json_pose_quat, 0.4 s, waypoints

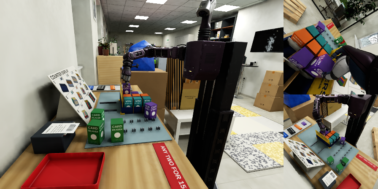R 490 -155 164, 20 -1 -98, 2 100 -1, 31, tips 14 9 105, 13 67 106, 5 38 53, -9 36 47, -18 35 42. Base. Camera 583 772 386, -21 -93 -30, -98 21 4
{"arm": {"position": [0.490, -0.155, 0.164], "rotation": [0.101, 0.008, 0.995, -0.005], "gripper": 0.031, "thumb": [0.014, 0.009, 0.105], "index": [0.013, 0.067, 0.106], "middle": [0.005, 0.038, 0.053], "ring": [-0.009, 0.036, 0.047], "little": [-0.018, 0.035, 0.042]}, "base": [0.000, 0.000, 0.000]}

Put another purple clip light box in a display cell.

{"arm": {"position": [0.490, -0.155, 0.156], "rotation": [0.102, 0.008, 0.995, -0.006], "gripper": 0.016, "thumb": [0.015, 0.025, 0.103], "index": [0.015, 0.052, 0.103], "ring": [-0.009, 0.036, 0.046]}}
